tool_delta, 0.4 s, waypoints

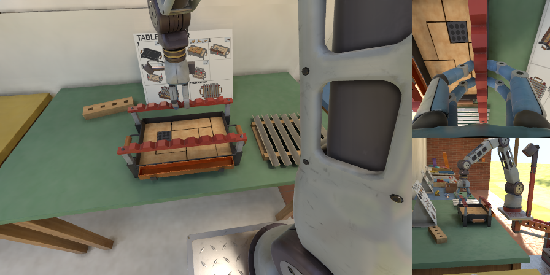R -85 350 458, -1 100 0, -13 0 99, 16, tips 18 -17 145, 18 15 145, -18 16 145, -18 -17 145. Base. Camera 503, 0 76 65, 100 0 0

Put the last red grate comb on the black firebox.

R500501505500500500485t500514494i500479490m500481492r500523489 B500500500
